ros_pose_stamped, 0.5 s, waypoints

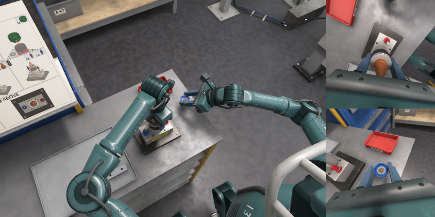R 546 -79 60, 62 45 -64, 58 -82 -1, 39. L 494 83 114, 0 0 -100, -98 -22 0, 51. Base. Camera 190 246 845, 40 -25 -88, -50 -87 2
right_pose: {position: {x: 0.5459, y: -0.0793, z: 0.0600}, orientation: {x: -0.864, y: -0.274, z: -0.402, w: 0.131}}
right_gripper: {position: 0.0390}
left_pose: {position: {x: 0.4937, y: 0.0835, z: 0.1142}, orientation: {x: 0.780, y: -0.626, z: 0.001, w: 0.001}}
left_gripper: {position: 0.0513}
base: {forward: 0.0000, left: 0.0000, turn_left: 0.000}

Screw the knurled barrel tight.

right_pose: {position: {x: 0.5458, y: -0.0793, z: 0.0601}, orientation: {x: -0.864, y: -0.273, z: -0.402, w: 0.131}}
right_gripper: {position: 0.0357}
left_pose: {position: {x: 0.4936, y: 0.0835, z: 0.1140}, orientation: {x: 0.301, y: -0.954, z: 0.000, w: -0.001}}
left_gripper: {position: 0.0414}
base: {forward: -0.0001, left: 0.0003, turn_left: 0.000}
